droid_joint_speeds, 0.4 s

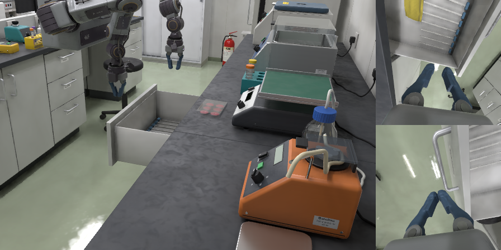R joints 112 -14 56 132 47 8 -44, 174 -35 834, 2 0 -100, 100 0 2, 0. L joints 134 15 35 116 37 -22 -89, 356 150 925, 1 0 -100, -100 0 -1, 16. Torso joints 474. Base. Camera 817 -1320 1343, -23 88 -41, 96 27 4

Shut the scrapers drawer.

[-0.84, 0.05, -0.22, -0.45, 0.39, 0.54, -0.31, 1.00, -0.01, 0.00, 0.00, 0.00, 0.00, 0.00, 0.00, 0.78, 0.002, 0.000, 0.000, 0.000]
